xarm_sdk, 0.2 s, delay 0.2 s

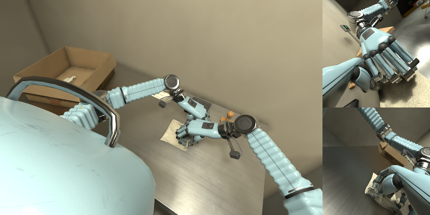R 532 -35 926, 0 0 -100, -9 100 0, 1, tips 16 81 126, 24 98 127, 7 99 127, -11 94 122, -28 96 107. L 623 -35 927, 0 0 -100, -9 100 0, 2, tips 17 -80 125, 24 -97 126, 7 -100 127, -11 -95 123, -28 -98 107. Camera 135 -91 1462, 66 33 -68, 51 -85 9
right.set_servo_cartesian([531.7, -35.2, 926.4, 180.0, 0.0, -174.9])
right.set_gripper_position(9)
right.move_thumb(16.3, 81.1, 125.8)
right.move_index(24.3, 98.0, 126.9)
right.move_middle(7.0, 99.4, 127.2)
right.move_ring(-11.4, 93.8, 122.4)
right.move_little(-27.7, 96.1, 106.5)
left.set_servo_cartesian([622.6, -34.8, 926.9, -179.9, 0.1, -174.9])
left.set_gripper_position(18)
left.move_thumb(16.7, -80.0, 124.5)
left.move_index(24.2, -97.4, 126.4)
left.move_middle(6.9, -100.3, 126.7)
left.move_ring(-11.4, -95.5, 122.5)
left.move_little(-27.7, -98.3, 106.6)

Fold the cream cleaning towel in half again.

right.set_servo_cartesian([532.1, -26.7, 941.5, 177.8, -0.2, -174.9])
right.set_gripper_position(0)
right.move_thumb(17.1, 86.5, 123.6)
right.move_index(23.6, 93.3, 125.6)
right.move_middle(6.5, 97.3, 126.0)
right.move_ring(-11.4, 93.4, 121.9)
right.move_little(-27.7, 95.9, 106.5)
left.set_servo_cartesian([622.7, -26.5, 942.4, -181.6, 0.0, -174.9])
left.set_gripper_position(0)
left.move_thumb(16.7, -82.5, 123.6)
left.move_index(24.2, -95.7, 126.0)
left.move_middle(6.7, -99.2, 126.6)
left.move_ring(-11.4, -96.1, 122.5)
left.move_little(-27.5, -98.8, 106.5)
